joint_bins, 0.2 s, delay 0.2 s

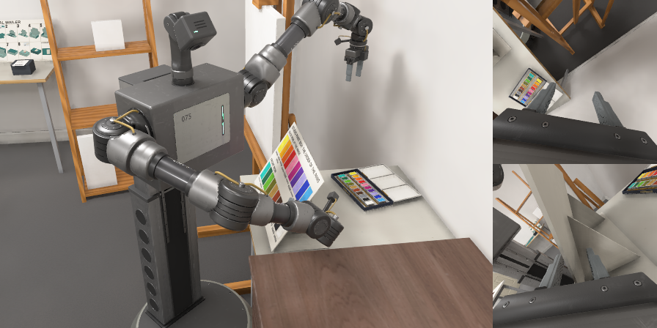R joints 80 -9 -116 61 -19 72 -101, 374 170 955, -83 49 -27, 55 67 -50, 44. L joints 165 46 89 71 31 59 119, 136 833 1151, -1 0 -100, -3 100 0, 70. Torso joints 755. Base. Camera 1056 -788 1798, -59 62 -51, 73 69 0

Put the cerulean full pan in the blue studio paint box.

133 129 120 106 132 154 128 162 128 129 128 127 128 128 128 163 128 128 128 128
